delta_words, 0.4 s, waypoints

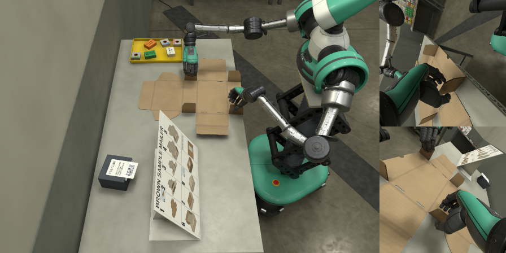R 18 1144 1317, 0 100 0, 7 0 -100, 34, tips 15 21 125, 21 71 125, 4 69 126, -13 70 122, -28 73 109. L 217 1147 1071, -45 89 2, -16 -6 -99, 34, tips 15 -22 124, 21 -69 125, 4 -72 125, -12 -69 121, -28 -72 109. Base. Camera 1208, 0 77 63, 100 0 0

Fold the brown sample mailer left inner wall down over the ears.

R down 1 tipaway 0 close 16t500508500i500491500m500490500r500491500l500491500 L down 1 near 1 tipaway 0 close 13t500494500i501508500m500508500r500508500l500508500 B500500500
